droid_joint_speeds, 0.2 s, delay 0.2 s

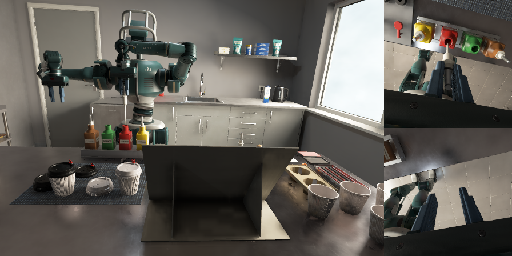R joints 115 95 -94 131 -77 107 38, 278 -379 262, 0 0 -100, 1 -100 0, 36. L joints 117 13 -92 98 116 -90 86, 366 -20 323, 0 0 -100, 0 -100 0, 14. Torso joints 508. Base. Camera 1460 233 467, -96 7 -27, 6 100 5

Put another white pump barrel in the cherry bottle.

[0.01, -0.01, 0.01, 0.00, 0.02, 0.02, 0.01, 0.68, -0.20, 0.01, -0.27, 0.20, -0.25, 0.33, 0.09, 1.00, -0.006, 0.000, 0.000, 0.00]
